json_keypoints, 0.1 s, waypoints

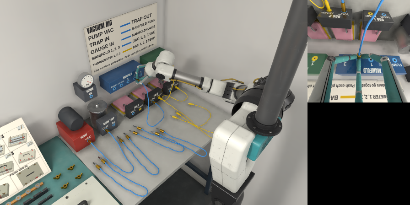R 782 -337 202, 70 0 -71, 35 87 35, 10, tips 0 -13 199, 12 8 200, -6 4 197. Base. Camera -149 555 1101, 51 -57 -64, -74 -67 0
{"arm": {"points": [697.9, -337.3, 288.0, 776.7, -350.2, 197.1, 787.4, -323.9, 207.8], "thumb": [0.0, -13.1, 199.1], "index": [12.2, 7.9, 200.0], "middle": [-6.1, 3.5, 197.4]}, "base": [0.0, 0.0, 0.000]}

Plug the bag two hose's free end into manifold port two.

{"arm": {"points": [698.4, -337.4, 287.7, 776.7, -351.5, 196.3, 788.3, -322.9, 207.9], "thumb": [0.0, -15.1, 199.1], "index": [12.5, 7.4, 199.6], "middle": [-8.1, 4.6, 197.4]}, "base": [0.0, 0.4, 0.000]}
